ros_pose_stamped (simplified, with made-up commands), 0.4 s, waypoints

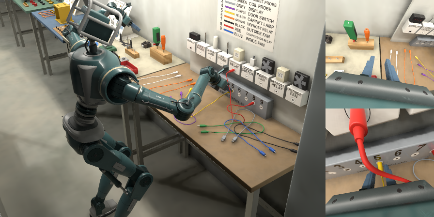R 683 -251 80, 72 -1 -69, 0 -100 1, 25. L 469 388 303, 70 -14 -70, -20 -98 0, 30. Base. Camera -488 -1530 1021, 43 74 -53, 85 -52 -4
right_pose: {position: {x: 0.6830, y: -0.2514, z: 0.0799}, orientation: {x: 0.920, y: 0.000, z: 0.392, w: 0.003}}
right_gripper: {position: 0.0253}
left_pose: {position: {x: 0.4685, y: 0.3882, z: 0.3032}, orientation: {x: 0.918, y: -0.091, z: 0.384, w: 0.041}}
left_gripper: {position: 0.0302}
base: {forward: 0.0000, left: 0.0000, turn_left: 0.000}

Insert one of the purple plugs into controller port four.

right_pose: {position: {x: 0.6038, y: -0.2314, z: 0.1110}, orientation: {x: 0.918, y: 0.056, z: 0.391, w: -0.022}}
left_pose: {position: {x: 0.4686, y: 0.3882, z: 0.3034}, orientation: {x: 0.918, y: -0.091, z: 0.384, w: 0.040}}
